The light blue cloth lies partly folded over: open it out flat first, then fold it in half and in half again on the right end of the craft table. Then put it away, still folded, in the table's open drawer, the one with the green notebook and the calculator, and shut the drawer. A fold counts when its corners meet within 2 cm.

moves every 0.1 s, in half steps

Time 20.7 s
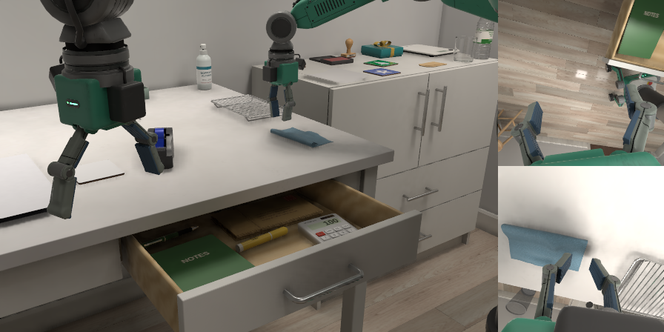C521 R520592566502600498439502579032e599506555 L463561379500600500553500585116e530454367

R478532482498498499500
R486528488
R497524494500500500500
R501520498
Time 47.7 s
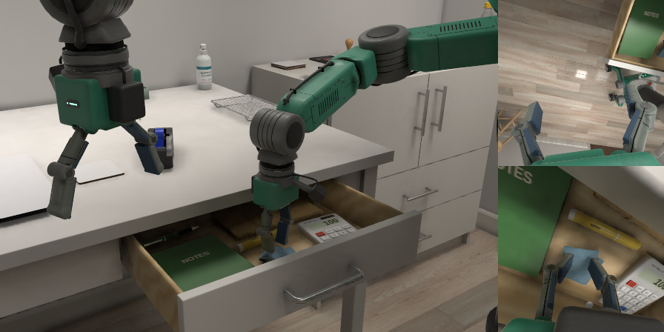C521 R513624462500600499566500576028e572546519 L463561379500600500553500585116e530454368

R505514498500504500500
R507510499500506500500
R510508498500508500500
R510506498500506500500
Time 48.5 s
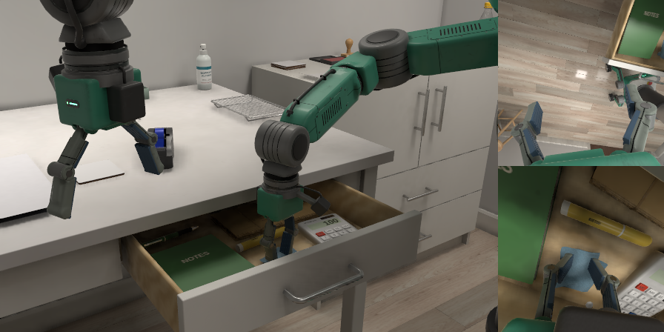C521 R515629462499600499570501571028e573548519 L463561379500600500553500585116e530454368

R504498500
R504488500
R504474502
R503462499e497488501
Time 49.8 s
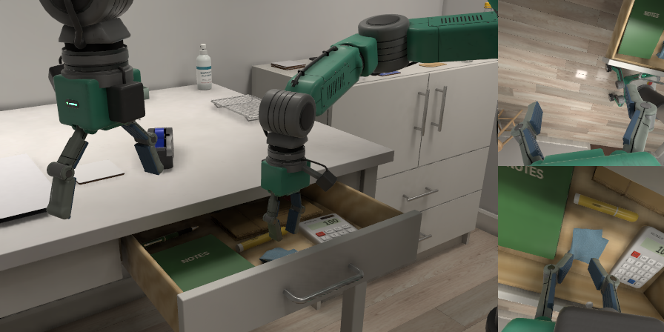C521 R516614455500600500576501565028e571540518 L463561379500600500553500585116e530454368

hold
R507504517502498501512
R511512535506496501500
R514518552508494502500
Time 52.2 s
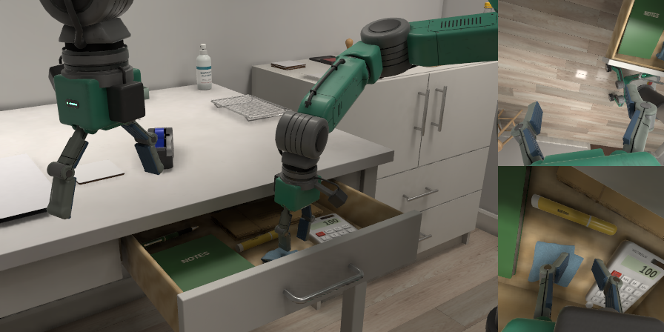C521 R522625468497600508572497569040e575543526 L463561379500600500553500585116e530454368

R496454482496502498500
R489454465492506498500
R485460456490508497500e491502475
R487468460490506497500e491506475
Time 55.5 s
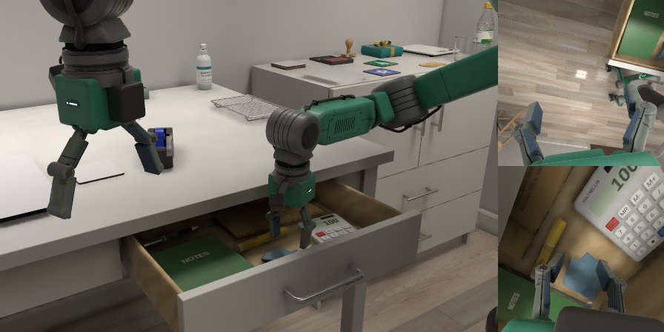C521 R520624468500600507582503443054e583572522 L463561379500600500553500585116e530454368

hold
hold
R502498501
R499506497502492501500
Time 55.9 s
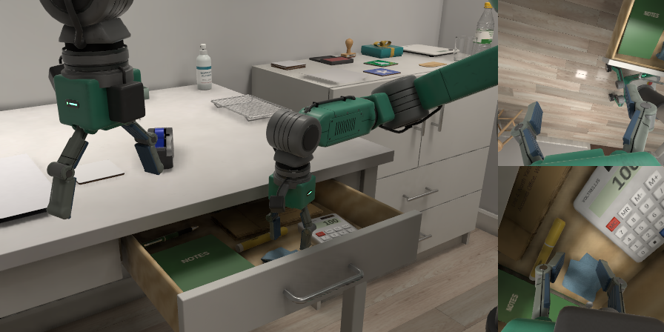C521 R520625468500600507582504443054e583572522 L463561379500600500553500585116e530454368

R497514496502484501500
R499516497
R500514500499496502500
R502510501
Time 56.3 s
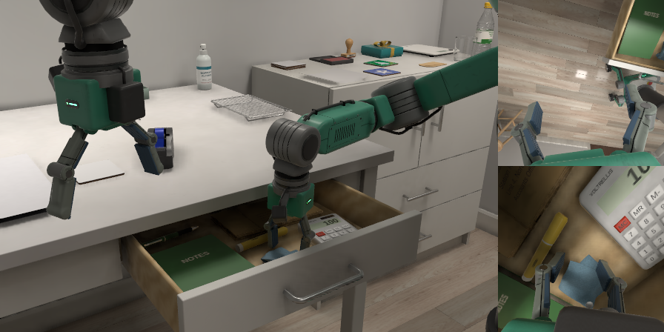C521 R519629467499600507586504449054e583573521 L463561379500600500553500585116e530454368

R502506501500500500494
R504506500
R507506499500500500487
R508504497e505512496
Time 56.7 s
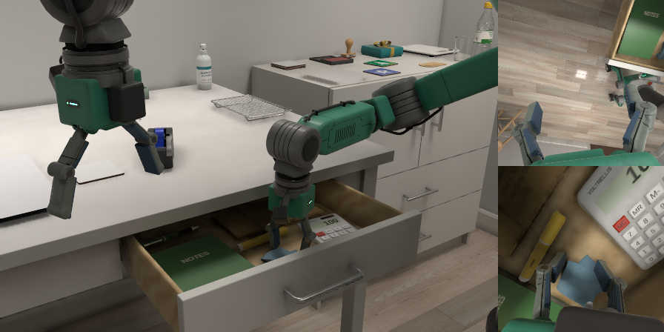C521 R520629467500600507586503450043e583573521 L463561379500600500553500585116e530454368

R508502497502500501482
R510502498
R510502498
hold
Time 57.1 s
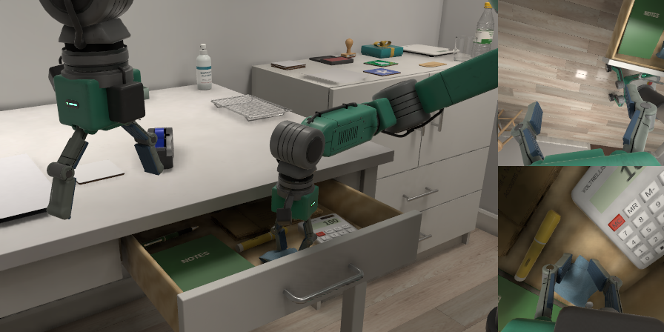C521 R522630466500600507586504450032e584574521 L463561379500600500553500585116e530454368

hold
hold
R498500504500502500509
R495498506500502500517
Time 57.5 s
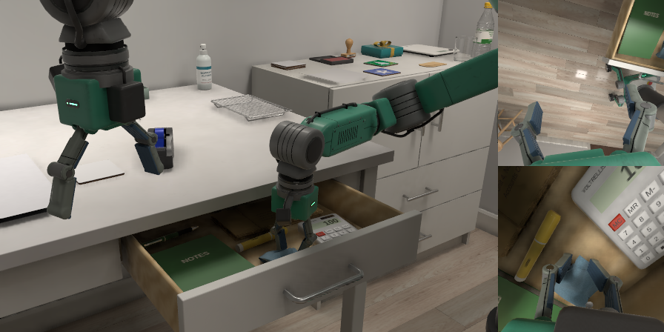C521 R521630466500600507586504449032e584574521 L463561379500600500553500585116e530454368

R494496508
R494494508
R499488506
R503480506
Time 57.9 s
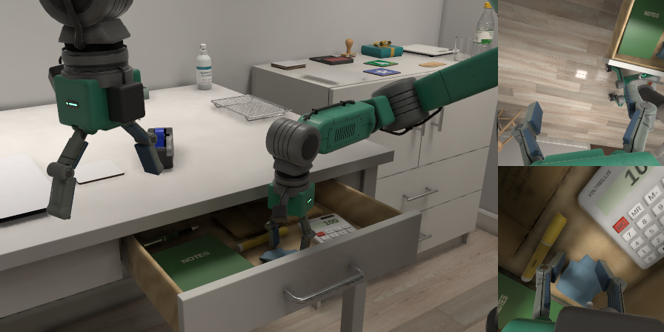C521 R520628468500600507586504449052e583573521 L463561379500600500553500585116e530454368

R503476506
R504478505
R504486502
hold
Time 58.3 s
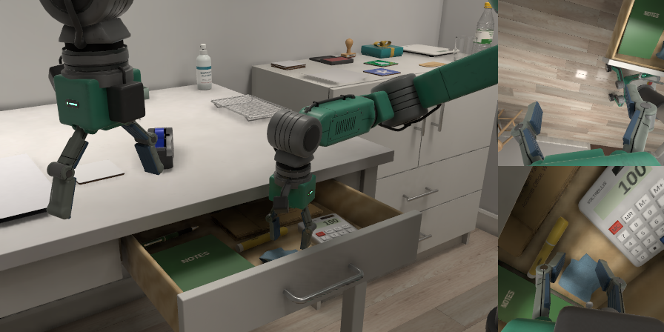C521 R520625468500600507586504449052e583571523 L463561379500600500553500585116e530454368

hold
R503498499498490499491
R505500498497482496500e498502495
R505500498497482496500
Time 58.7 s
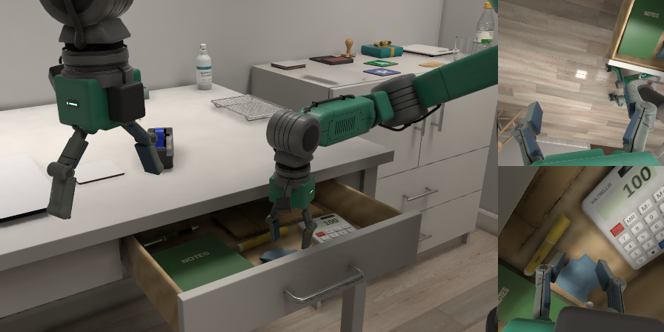C521 R521625468501600506590502456052e583571522 L463561379500600500553500585116e530454368

R505502496497482496500
R504508497499488497500
R503514499
R504514502
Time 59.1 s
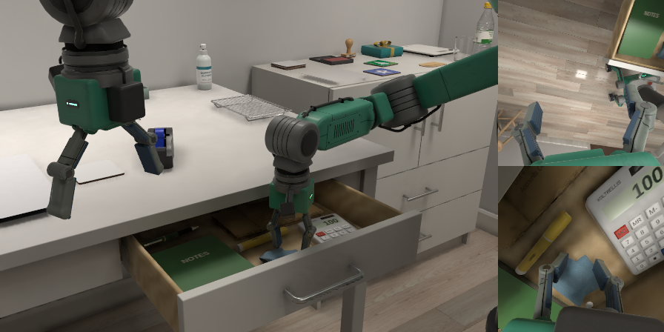C521 R521628467502600505593500463043e583572522 L463561379500600500553500585116e530454368

R504512502
R502508501
R502506501500500500496
R499504502
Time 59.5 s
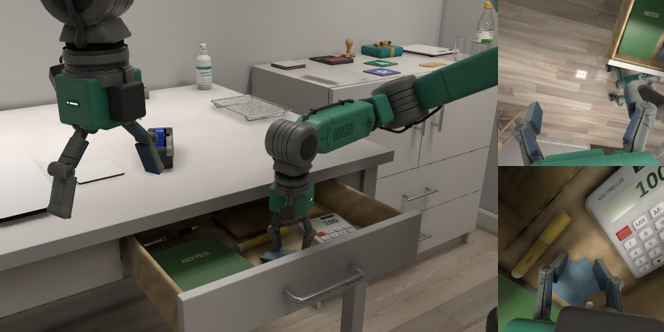C521 R521629468502600505593500463043e583572522 L463560379500600500553500585116e530454368

R498504504500500500490
R496504503
R498504504501502503495
R497504505
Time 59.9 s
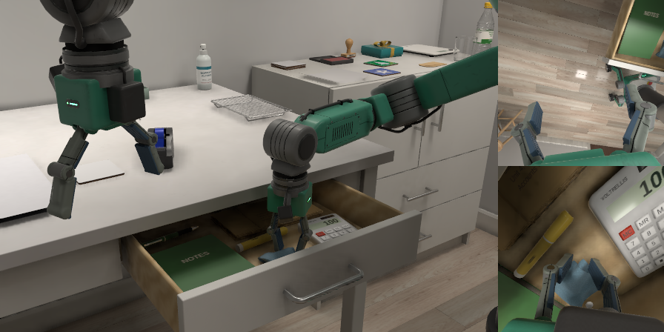C521 R520629468502600505593500462029e583572521 L463561379500600500553500585116e530454368

R497504505502500501500
hold
hold
hold
R501500503496502491500e497504485
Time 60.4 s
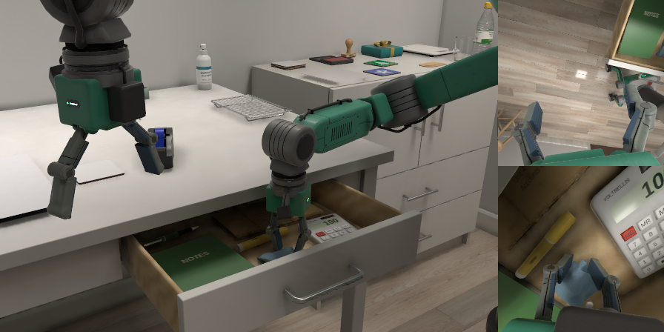C521 R519630468502600505593500463029e582572521 L463561379500600500553500585116e530454368

R500496504493502483500
R501488503496500487500
R502480501
R502474501
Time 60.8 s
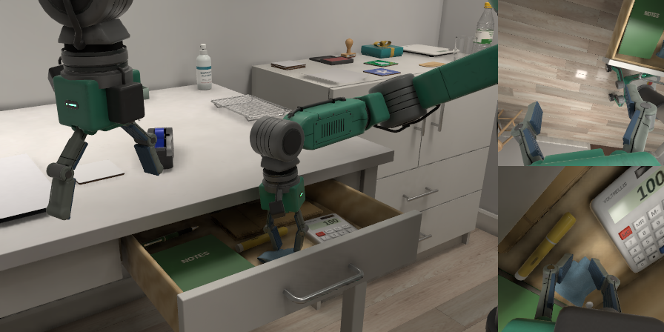C521 R519628468511599502592490463029e581571519 L462561379500600500553500585116e530454368

R504468502
R505462496499492502500e495490502
R504456488497480505500e495488502
R504456479497466510500e494484503
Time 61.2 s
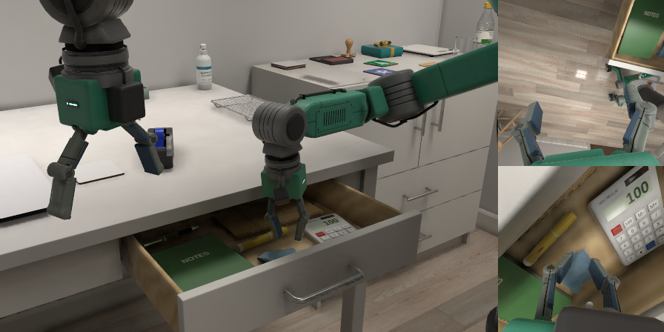C521 R519620467509600502595492469029e580568521 L463561379500600500553500585116e530454368

R505460473495454513500e493482505
R504470475496458512500e495486502
R503476481496470507500e496490500
R503486490498484504500
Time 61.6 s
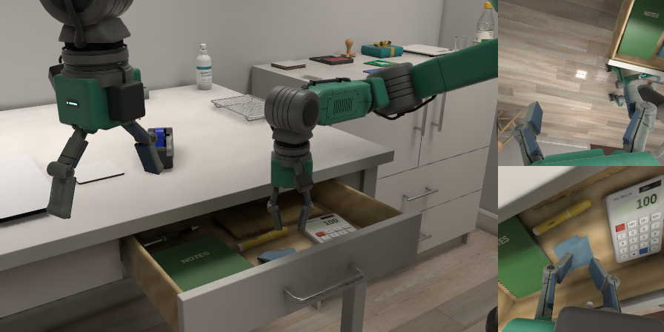C521 R519614462501600501600499496029e579565522 L463560379500600500553500585116e530454368

R504496497499494502500
hold
R504498502
hold
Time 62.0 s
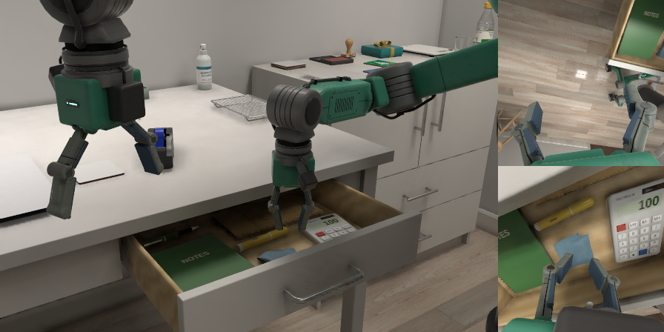C521 R520613462500600500600500501029e579565522 L463561379500600500553500585116e530454368

hold
R504488500500496500508 L514504507500504500493
R509478500500490500526 L529516517500508500477
R514462503500480500500 L548530529500512500500
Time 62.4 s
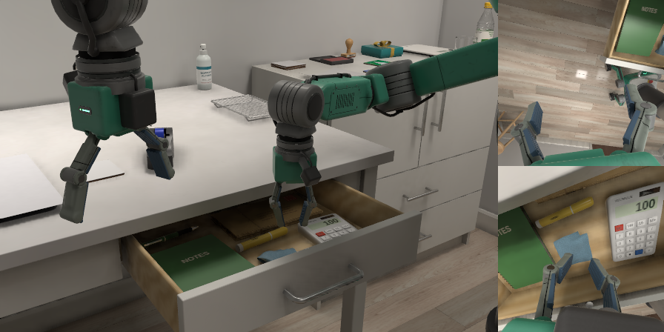C521 R520611461500600500600500505029e579564523 L465563380500600500556500583116e530454369

R518450505500474500540 L564540542500516500460
R524444506500470500536e495458522 L571546546499520502500
R530446507500468500528e497450528 L574548548500522500469
R538448513500466500500e501440537 L576550549500520500500
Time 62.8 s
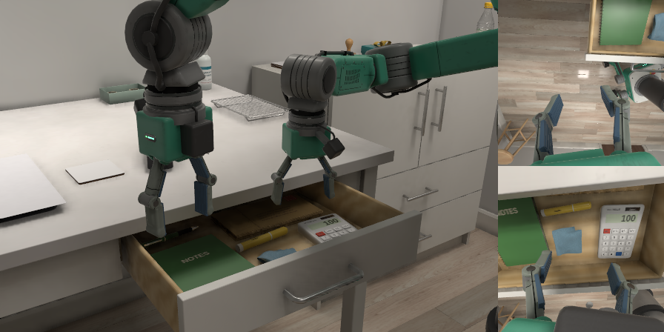C521 R525600463499600500596501527087e579555529 L480573390500600500567500574063e532453374

R545450517500468500517e507446539 L574550548502520501477
R548452520501470498500e511464535 L576548549502520501500
R547456518499470497508e511464531 L574548548500520500479
R536464514498478499500 L569552545500520500500
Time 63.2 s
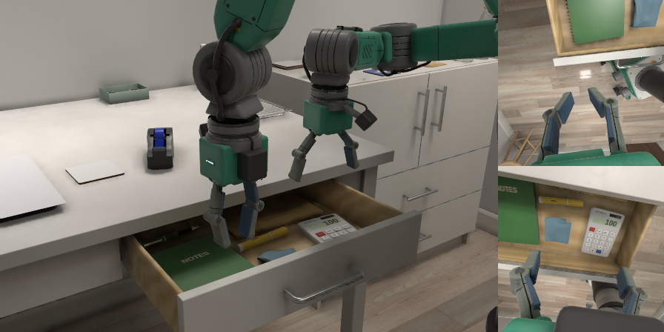C521 R536589467499600500586501551110e581545537 L498587402500600499579501561024e531455384

R524476510500486500500 L563556539503518499488
R512488504 L546562528503514499500
R505496498501498498500 L527568518504508502494
R501498498 L511576510
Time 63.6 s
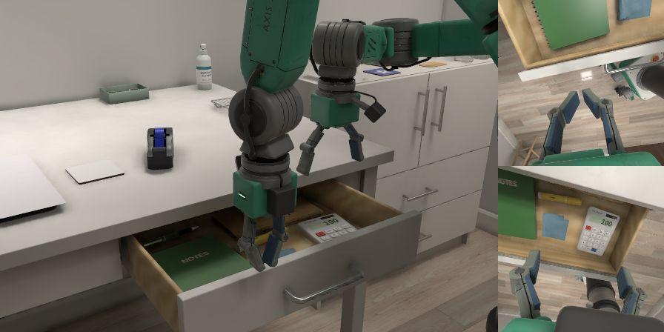C521 R538588468500600500584500555110e582542539 L506602408499600501584500554008e525463395

L503578504504500502500
L501576503505500503500
L501570503505500503491
L501552503
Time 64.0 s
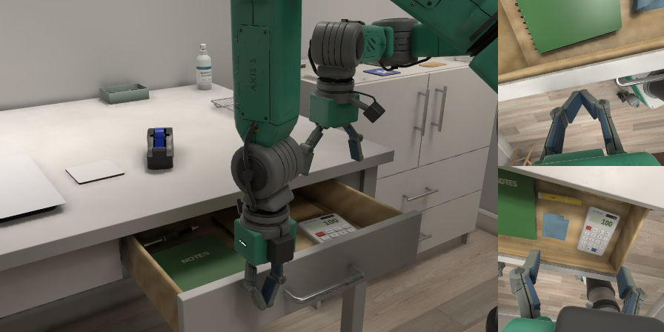C521 R538588468500600500584500555110e582542539 L505619408498600504584500554000e513478401

L502532501501500503500
L502512501501500503500
hold
hold
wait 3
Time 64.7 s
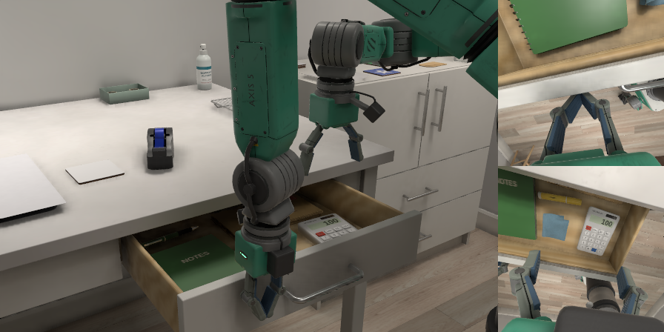C521 R538588468500600500584500555110e582542539 L505622408497600504584500554000e511483403

L504494500
hold
hold
hold
L498498508504498502500
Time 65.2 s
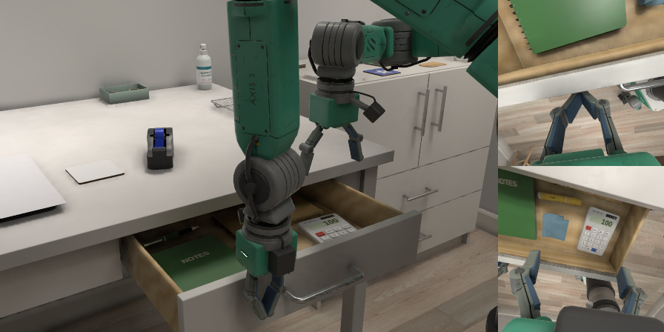C521 R538588468500600500584500555110e582542539 L506621408497600504584500554000e511482403

L492496516509496505500
L484496526513494509500
L478498538518494514500
L472498549522494518500
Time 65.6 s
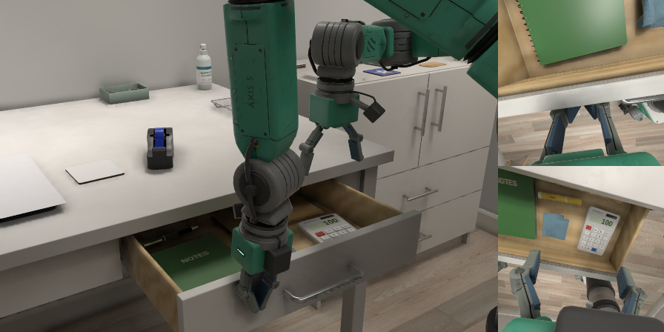C521 R538588468500600500584500555110e582542539 L502622413491599513582500558000e509483401

L464498560526494520500
L462498564526494523500
L461498566528494524500
L461498566530494525500
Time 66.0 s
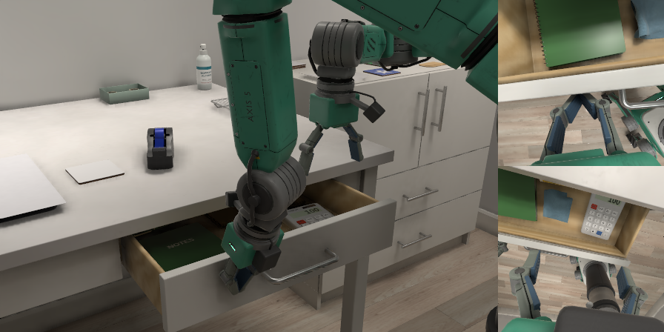C521 R538588468500600500584500555110e582542539 L494622427474591532579502562000e506488400

L461498566530494525500
L462498564528494524500
L462496564528494524500
L462496564528494524500
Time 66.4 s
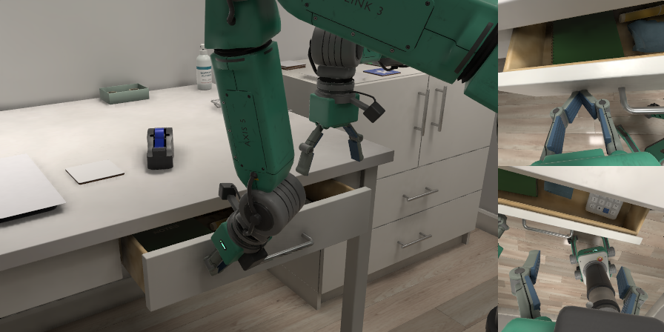C521 R538588468500600500584500555110e582542539 L486622439458578547576502565000e502498401

L463498562528494524500
L463498562526494523500
L465496559525496522500
L470496550520496517500
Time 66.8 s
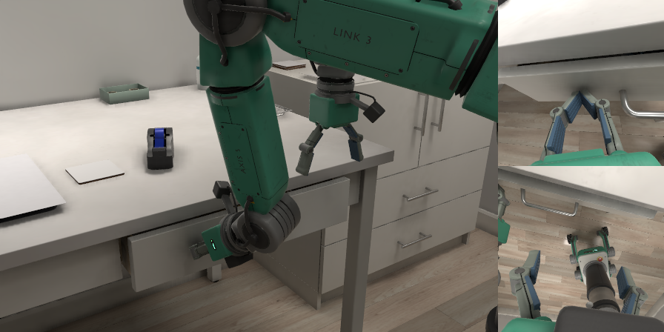C521 R538588468500600500584500555110e582542539 L476623454442555560572501569000e499510404

L477496540512498511500
L485496528506500505500
L488496523
L490498520
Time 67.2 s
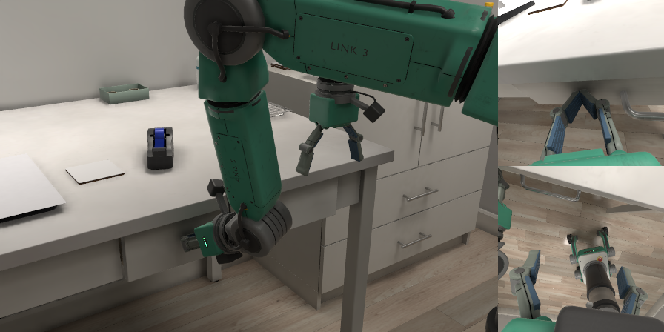C521 R538588468500600500584500555110e582542539 L472623461439548563572500570000e499514406

L491498518
L494498515
L497496510
L500496504
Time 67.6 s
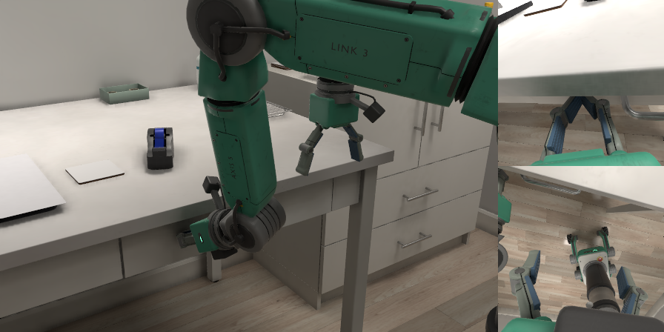C521 R538588468500600500584500555110e582542539 L470623464439548563572500570000e500514407

hold
hold
L499496506
L497496510
hold
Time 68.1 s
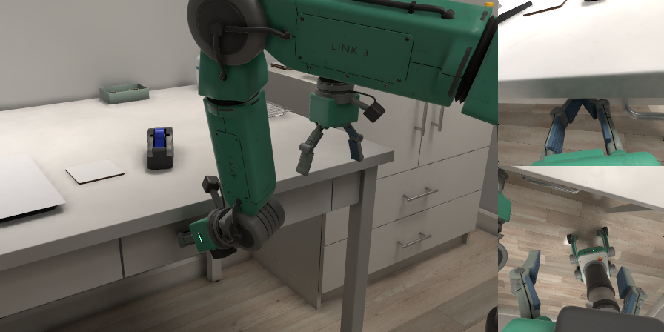C521 R538588467500600500584500555110e582542539 L470623464439549563572500570000e500514407

hold
hold
L503496499
L510494489498500499510
L520490470496500495508
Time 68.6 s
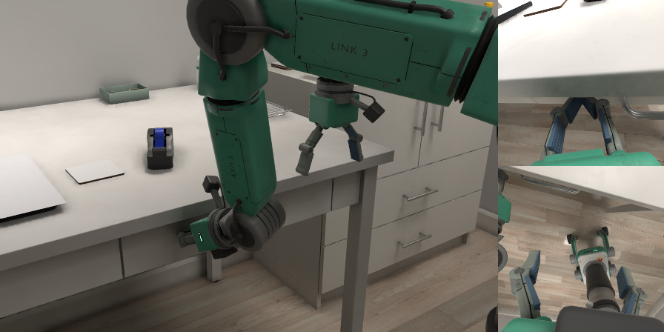C521 R537588468500600500584500555110e582542539 L471622464439549563572500570000e500514407

R504496500 L530484455494500495540
L534472448489500490540e499456472
L537464447485500485540e504438471
L535456446481498484540
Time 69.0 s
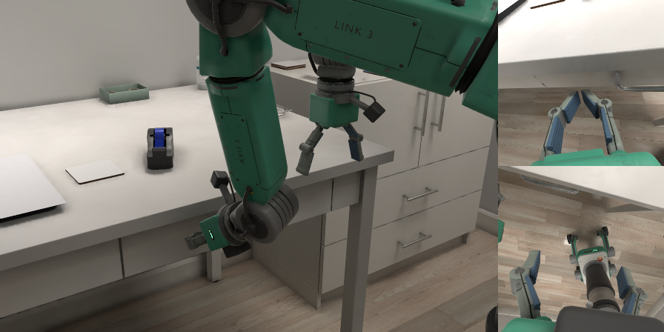C521 R538588468500600500584500555110e582542539 L476618454443556559572500570006e500504401

L533456450480500483540
L527464462485500485540
L518474473489500490540
L509486487494500495540
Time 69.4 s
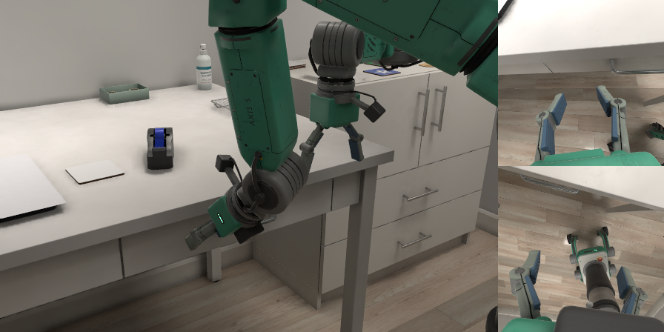C521 R538588468500600500584500555110e582542539 L482611445449569552572500570051e504490397

L504494497499500497540
L502498501500500500527
hold
hold
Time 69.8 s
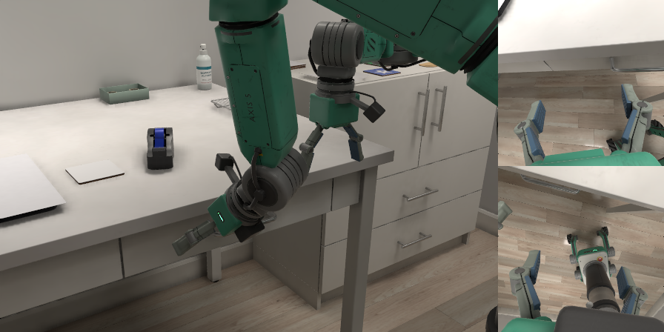C521 R538588468500600500584500555110e582542539 L483610444451571551572500570110e504489397

hold
hold
hold
hold
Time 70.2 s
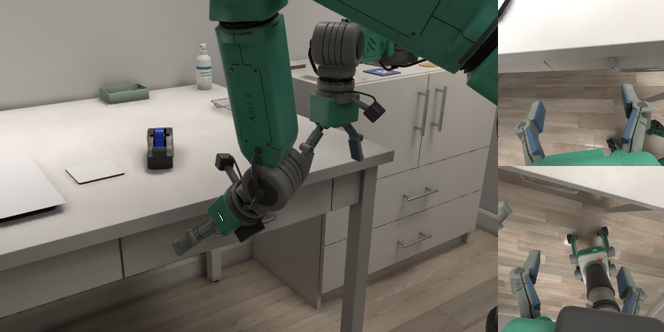C521 R538588468500600500584500555110e582542539 L483610444451571551572500570110e504489397

hold
hold
hold
hold
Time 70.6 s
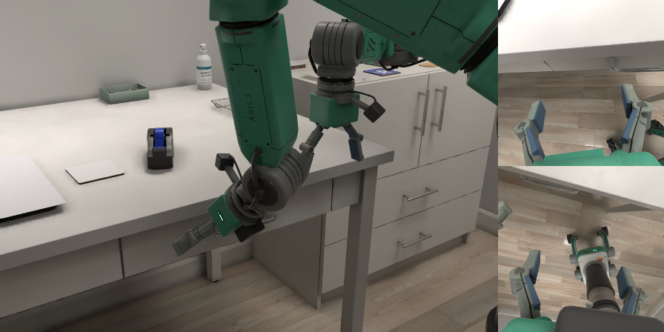C521 R538588468500600500584500555110e582542539 L483610444451571551572500570110e504489397

done
